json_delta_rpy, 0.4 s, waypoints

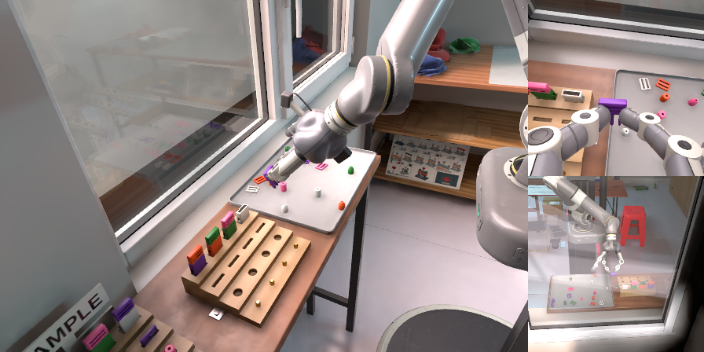R 545 133 149, 69 -4 -72, -2 -100 4, 9, tips 0 -18 176, 30 110 167, 0 14 178, -30 112 167. Camera 271 692 552, 40 -72 -56, -90 -44 -8

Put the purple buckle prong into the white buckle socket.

{"arm": {"position": {"x": 31.6, "y": 62.9, "z": -5.4}, "rotation": {"roll": 1.4, "pitch": -23.5, "yaw": -2.1}, "grip": 0.00, "thumb": {"thumb_x": 0.0, "thumb_y": 3.0, "thumb_z": -1.0}, "middle": {"middle_x": 0.0, "middle_y": -4.4, "middle_z": -1.6}, "ring": {"ring_x": 0.0, "ring_y": 3.6, "ring_z": -2.9}}}
